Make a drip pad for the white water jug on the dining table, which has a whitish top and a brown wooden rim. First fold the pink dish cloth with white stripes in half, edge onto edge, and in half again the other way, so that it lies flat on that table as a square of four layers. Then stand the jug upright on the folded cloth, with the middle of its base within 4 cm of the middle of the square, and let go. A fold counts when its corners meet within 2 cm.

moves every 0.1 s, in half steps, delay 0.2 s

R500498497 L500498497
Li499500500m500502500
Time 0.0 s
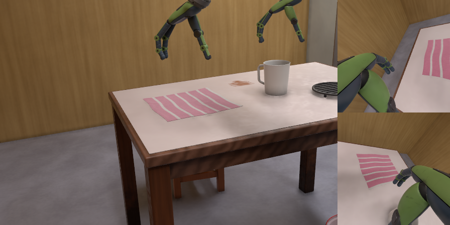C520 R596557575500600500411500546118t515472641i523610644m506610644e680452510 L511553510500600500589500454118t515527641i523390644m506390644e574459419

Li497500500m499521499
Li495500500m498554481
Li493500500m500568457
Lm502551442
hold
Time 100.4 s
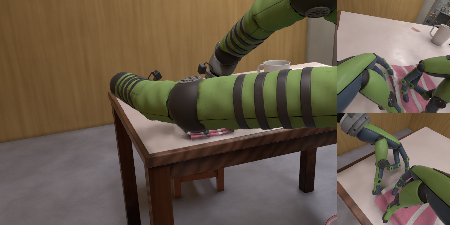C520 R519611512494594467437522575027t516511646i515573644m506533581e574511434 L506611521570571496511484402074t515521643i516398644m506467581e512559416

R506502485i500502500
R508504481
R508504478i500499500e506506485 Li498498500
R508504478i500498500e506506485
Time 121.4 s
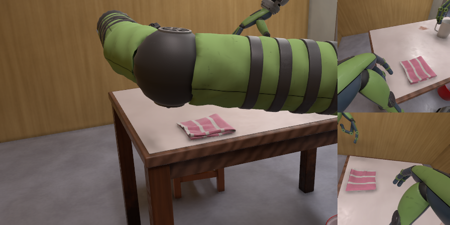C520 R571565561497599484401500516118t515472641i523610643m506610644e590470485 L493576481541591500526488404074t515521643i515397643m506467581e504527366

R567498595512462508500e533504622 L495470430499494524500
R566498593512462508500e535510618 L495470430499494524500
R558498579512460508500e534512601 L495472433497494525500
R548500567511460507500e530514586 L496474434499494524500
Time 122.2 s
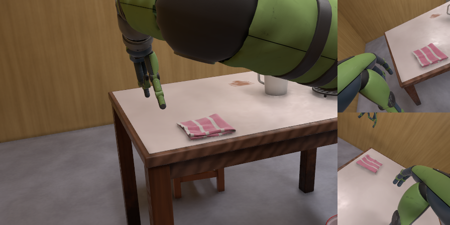C520 R590566590493600496406492468118t515472641i523610643m506610644e601473522 L489567458512599501536496407074t515521643i515397643m506467581e515508341

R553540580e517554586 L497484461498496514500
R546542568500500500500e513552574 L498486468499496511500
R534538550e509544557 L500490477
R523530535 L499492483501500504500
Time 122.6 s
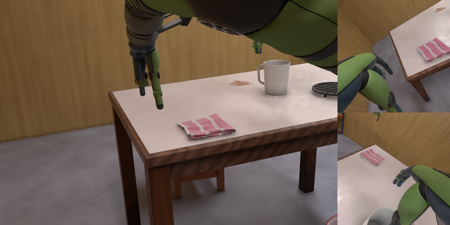C520 R599573604492600496407491465118t515472641i523610643m506610644e604482537 L488565451502600500538499408074t515521643i515397643m506467581e521502335

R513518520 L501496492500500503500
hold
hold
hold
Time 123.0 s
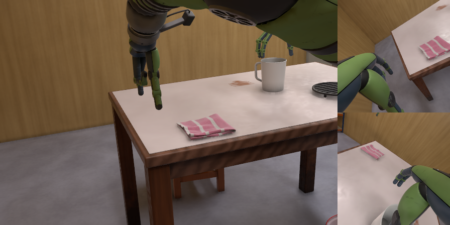C520 R602577609492600496407491465118t515472641i523610643m506610644e606486542 L487564449500600500539500408074t515521643i515397643m506467581e523500333

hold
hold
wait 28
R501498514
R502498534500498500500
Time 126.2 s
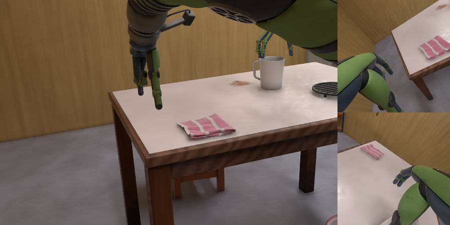C520 R602577609492600496407491465118t515472641i523610643m506610644e605486542 L487564449500600500539500408074t515521643i515397643m506467581e523500334

R503498559500496500500
R503502574e518552552
R504512579503496500500e520562558
R503524572503496500500e518566555
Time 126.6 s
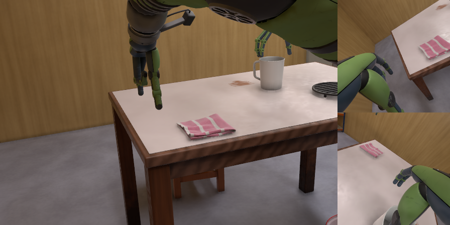C520 R602577618492600496407491463118t515472641i523610643m506610644e608491549 L487564449500600500539500408074t515521643i515397643m506467581e523500334

R502540547
R503548523
R502546506
R503536500
